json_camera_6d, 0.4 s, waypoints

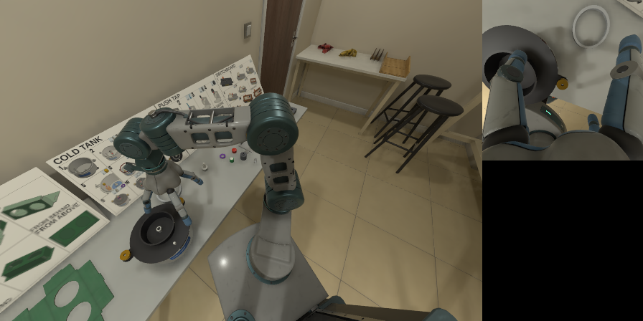R -228 118 557, 0 64 77, 82 -44 37, 160, tips 0 -93 158, 119 0 142, 0 93 158, -118 0 143. Base. Camera 679, 0 -64 -77
{"arm": {"position": [-0.228, 0.118, 0.557], "rotation": [-0.571, -0.632, 0.523, 0.821, -0.439, 0.366], "gripper": 0.160, "thumb": [0.000, -0.093, 0.158], "index": [0.119, 0.000, 0.142], "middle": [0.000, 0.093, 0.158], "ring": [-0.118, 0.000, 0.143]}, "base": [0.000, 0.000, 0.000]}

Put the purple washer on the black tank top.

{"arm": {"position": [-0.220, 0.078, 0.545], "rotation": [-0.577, -0.629, 0.521, 0.817, -0.443, 0.369], "gripper": 0.141, "thumb": [0.000, -0.078, 0.157], "index": [0.123, 0.000, 0.138], "middle": [0.000, 0.078, 0.157], "ring": [-0.125, 0.000, 0.138]}, "base": [0.000, 0.000, 0.000]}
